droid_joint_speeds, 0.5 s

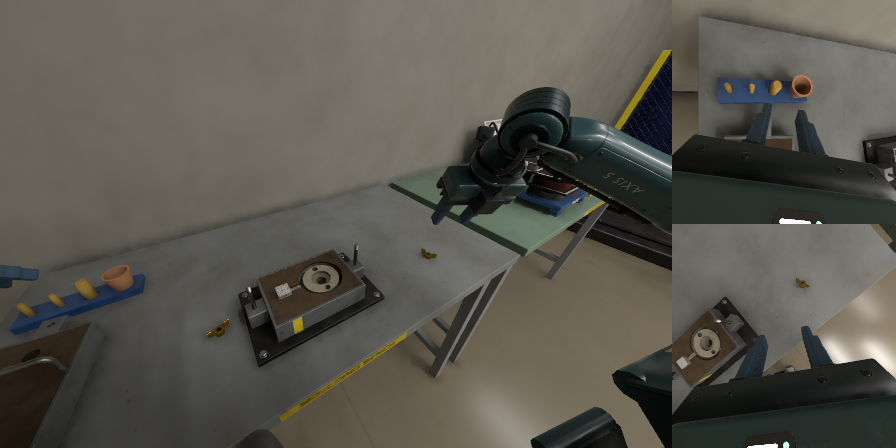R joints 88 78 -61 124 -97 99 57, 414 -354 242, 43 -10 -90, -24 -97 0, 48. L joints 38 60 -11 90 -111 79 9, 559 457 168, 62 -15 -77, -2 -98 17, 34. Torso joints 378. Base. Camera 115 -25 476, 80 -24 -55, -28 -96 0

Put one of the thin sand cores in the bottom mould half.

[-0.06, 0.29, 0.03, -0.09, 0.04, -0.12, -0.26, 0.56, 0.68, -0.37, -0.55, -1.04, -0.73, 0.07, 0.11, 0.69, 0.000, 0.000, 0.000, 0.000]
